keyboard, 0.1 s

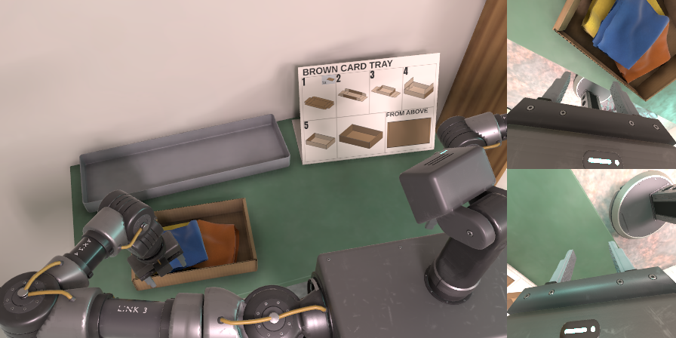R 440 1110 698, 0 100 0, -12 0 -99, 61. L -230 1076 521, 10 99 7, 81 -12 57, 74. Base. Camera 1203, -2 79 61, 100 2 0

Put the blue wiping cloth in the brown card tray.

R> d1 r12 z18 L> a3 r12 l1 z12
